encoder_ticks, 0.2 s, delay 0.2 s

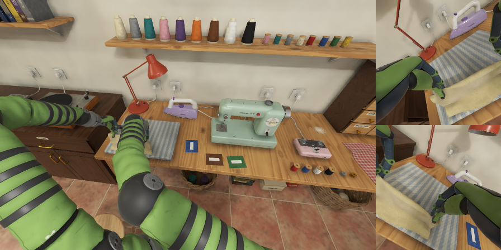R joints -80 86 -61 68 38 37 29, 591 328 120, -1 3 -100, 100 8 0, 0, tips 14 32 146, 24 43 144, 7 44 144. L joints 44 25 15 104 9 13 -51, 601 523 120, 0 -2 -100, -100 7 0, 0, tips 14 -30 146, 23 -42 144, 6 -44 143. Torso joints 429. Camera 54 14 786, 71 9 -70, 13 -99 0
1143,3027,1354,2825,2478,2469,2381,0,14,32,146,24,43,144,7,44,144,2550,2327,2213,3231,2153,2200,1464,0,14,-30,146,23,-42,144,6,-44,143,429

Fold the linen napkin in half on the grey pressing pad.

1162,3034,1354,2802,2476,2473,2381,0,16,53,144,20,32,138,6,37,141,2529,2342,2196,3204,2147,2217,1479,0,17,-49,144,19,-30,138,6,-38,140,429
